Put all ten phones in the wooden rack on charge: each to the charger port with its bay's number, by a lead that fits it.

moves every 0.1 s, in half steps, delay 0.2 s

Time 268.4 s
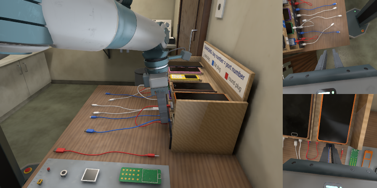C527 R519587367517599499492500400011e463500298 L477557485499598479400500509024e410502549

R502498500
R502498500
R502498500
R502498500
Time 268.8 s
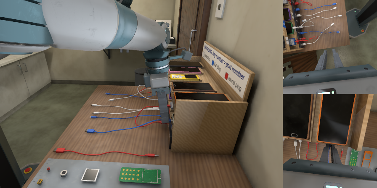C527 R520587367517599499493500400011e463500298 L477557485499598479400500509024e410502549

R504498498
R504500498
R506500498
hold
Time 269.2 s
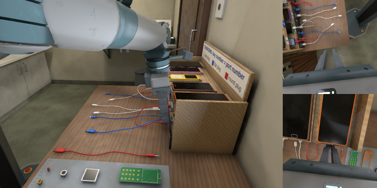C527 R520587367517599499492500400011e463500298 L477557485499598479400500509024e410502549

R506500498
R508500499
hold
R508500499
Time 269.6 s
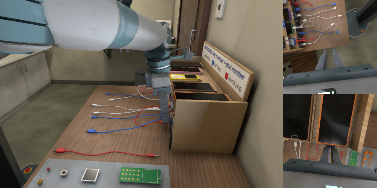C527 R521587367517599499492500400011e463500299 L477557485499598479400500509024e410502549

R508500499
R508500497
hold
R508500497
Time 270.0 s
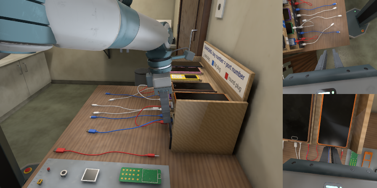C527 R521587367517599499492500400011e463500299 L477557485499598479400500509024e410502549

hold
hold
R500500498500500500500
R500500498500500498500
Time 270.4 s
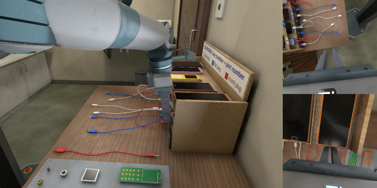C527 R521587367516599499493500400011e463500299 L477557485499598479400500509024e410502549

hold
hold
hold
hold
R498500498500500498500
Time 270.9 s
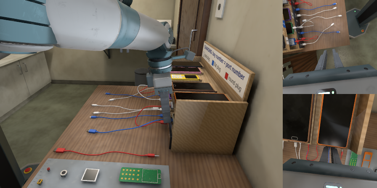C527 R521587367517599499493500400011e463500299 L477557485499598479400500509024e410502549

hold
R496500498
hold
hold
hold
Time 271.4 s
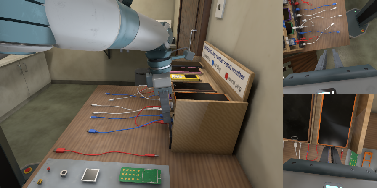C527 R521587367517598499493500400011e463500299 L477557485499598479400500509024e410502549

hold
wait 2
R496500498500500500514
R496500498500500500511
hold
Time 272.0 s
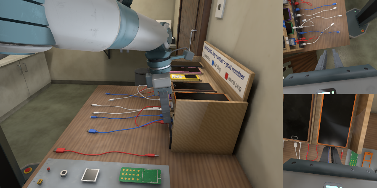C527 R521587367518598499493500400013e463500298 L477557485499598479400500509024e410502549

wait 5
R498496502
hold
hold
hold
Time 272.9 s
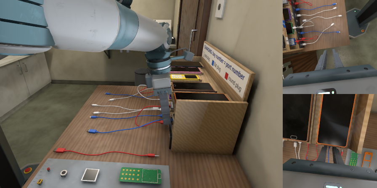C527 R521587367518598499493500400022e463500298 L477557485499598479400500509024e410502549

hold
R486476501500500500508
R474458504500502500500
R464456505498512498500
R458470505498524498500
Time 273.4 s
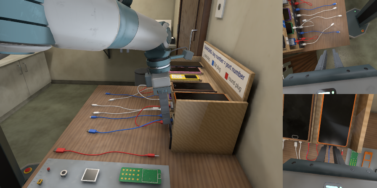C527 R521586367518598499493500400030e463500298 L477557485498598479400500509024e410502549

R456484503496536498500
R456492501496542498500
R456494501496546496500
R458494501496548496500
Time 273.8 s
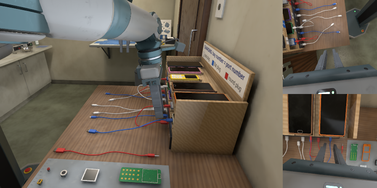C527 R514581368519598496480499402030e462497297 L477557485499598479400500509024e410502549

R458494501498548496500
R458494501498548496500
R460496499498548496500
R460496499496548496500
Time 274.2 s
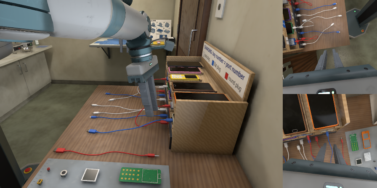C527 R508580368519598489456499410030e463497298 L477557485498598479400500509024e410502549

R462496499496548496500
R462496501496548496500
R462496501496548496500e510500523
R464498503496548496500
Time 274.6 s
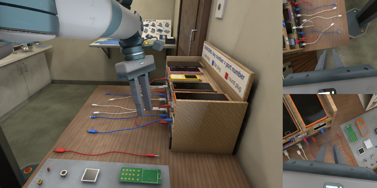C527 R502580368518597483435499424030e464498300 L477557485499598479400500509024e410502549

R464498503496548496500
R464500501496548498500
R464498501496548498500
R462498501496550500500
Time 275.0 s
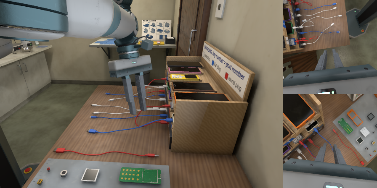C527 R497580369515596477417499444030e465498303 L477557485499598479400500509024e410501549

R462500501496550500500
R462500501496548500500
R462502501496548502500
R460504503496548502500
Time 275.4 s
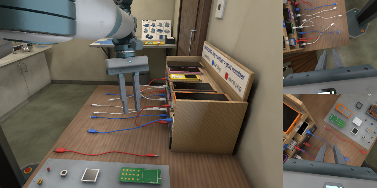C527 R492580369508596472405499468030e466499306 L477557485499598479400500509024e410501549

R460506503496548502500
R460508503496548500500
R462508503496548500500e505510514
R464508503496548502500
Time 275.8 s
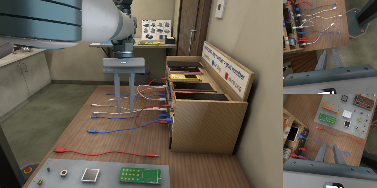C527 R486581370500595469400498493030e467501308 L477557485499598479400500509024e410501549

R464508505496548502500
R464508505496550502500
R464508505498550500500
R464510505498548500500
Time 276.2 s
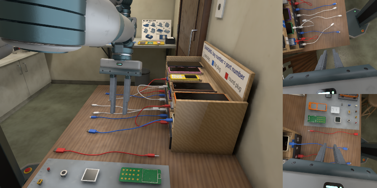C527 R480582370491594468402498519030e468503310 L477557485499598479400500509024e410502549

R465510505498548500500
R465510505496548502500
R465510505496548502500
R465510505496548502500
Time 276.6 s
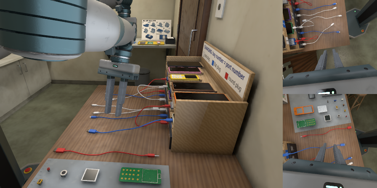C527 R475584371483594470410498544030e467505310 L477557485499598479400500509024e410502549

R467512506496548502500
R468512504496548502500
R470514504496548502500
R469514506496550502500
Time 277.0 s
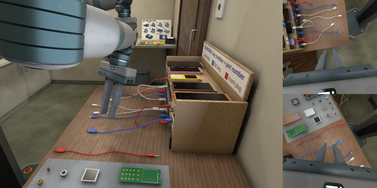C527 R470586373475593473425499566030e467508309 L477557485499598479400500509024e410502549

R469514508498550502500
R469514508498550502500
R469516508500548502500e490512479
R471516506500548502500
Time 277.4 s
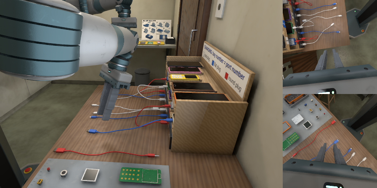C527 R466588374467592479445499583030e466511307 L477557485499598479400500509024e410502549

R471518506500548502500
R471520506500548502500
R473524506500548502500
R473526506500548504500
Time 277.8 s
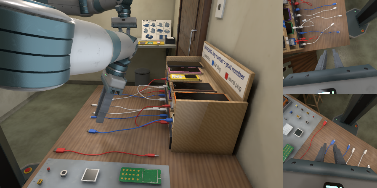C527 R462591375462592488468499595030e464512303 L477557485499598479400500509024e410502549

R475528506500548504500
R477528506500548504500
R479526506500546502500
R481524507500542502500
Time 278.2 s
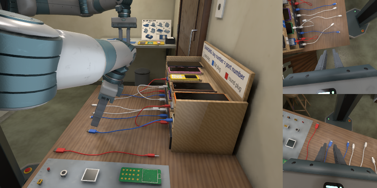C527 R458595376459591498493500600030e461516298 L477557485499598479400500509024e410502549

R484520505500536502500
R488514503500528502500
R490510501
hold
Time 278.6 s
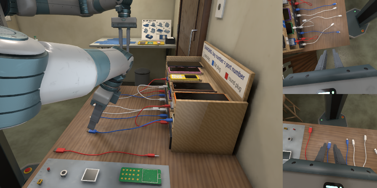C527 R455599377458590507516500599030e457519294 L477557485499598479400500509024e410502549

hold
R498498500
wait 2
R498500500
R498504498
R498508496
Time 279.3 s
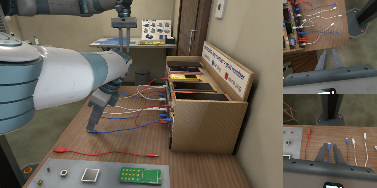C527 R455600377458590509521500598030e456520292 L477557485499598479400500509024e410502549

R498510496
R498512496500498498500
R500512496
R500512496
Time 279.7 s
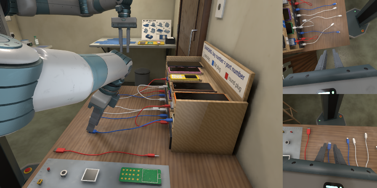C527 R455601377458590509521500598030e456520292 L477557485499598479400500509024e410502549

R498512498
R498512500
hold
R498506500
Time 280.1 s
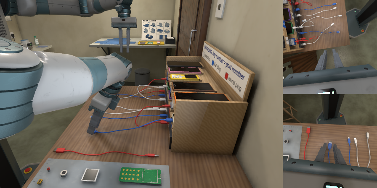C527 R455604376458591508520500598030e456521292 L477557485499598479400500509024e410502549

hold
hold
R498502498
hold
